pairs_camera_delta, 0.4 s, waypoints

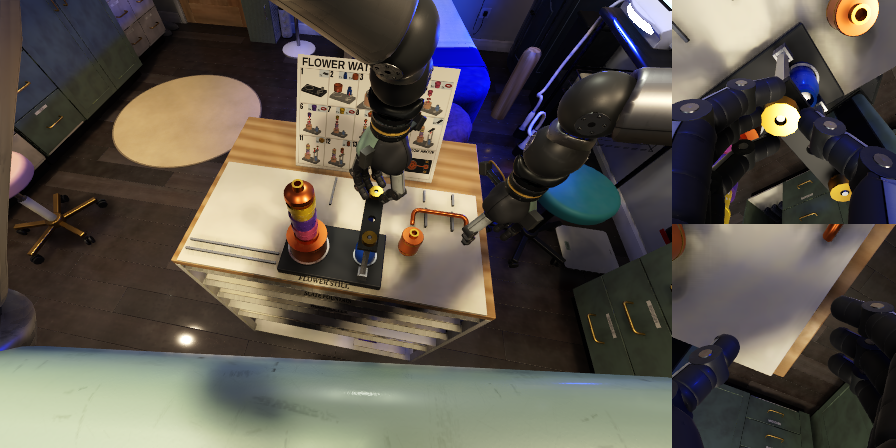R 318 19 606, 0 54 84, 92 -32 21, 64, tips 0 -41 145, 23 40 146, 0 40 147, -23 40 147. L 81 -65 550, 0 53 85, 64 65 -41, 21, tips 0 18 145, 23 -8 145, 0 -21 147, -23 -9 145. Base. Head 3 58. Camera 1515, 0 -53 -85

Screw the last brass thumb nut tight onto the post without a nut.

R: position x=+0 y=+0 z=+0 grip=+1 thumb thumb_x=+0 thumb_y=+0 thumb_z=+0 index index_x=+0 index_y=+0 index_z=+0 middle middle_x=+0 middle_y=+0 middle_z=+0 ring ring_x=+0 ring_y=+0 ring_z=+0 | L: position x=-2 y=+3 z=+0 rotation rx=-0.4 ry=+23.2 rz=+36.9 grip=+2 thumb thumb_x=+0 thumb_y=+1 thumb_z=+0 index index_x=+0 index_y=+0 index_z=+0 middle middle_x=+0 middle_y=-1 middle_z=+0 ring ring_x=+0 ring_y=+0 ring_z=+0 | base forward=+0 left=+0 turn_left=+0.0
